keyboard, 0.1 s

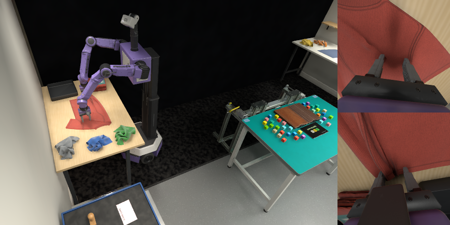R -703 1395 1803, 1 100 1, -89 1 -45, 52. L -614 1396 1461, 0 100 0, -89 0 -46, 52. Base. Camera 2219, 5 65 76, 100 -8 0

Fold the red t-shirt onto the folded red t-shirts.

R> a3 r5 s2 L> a2 r5 s1
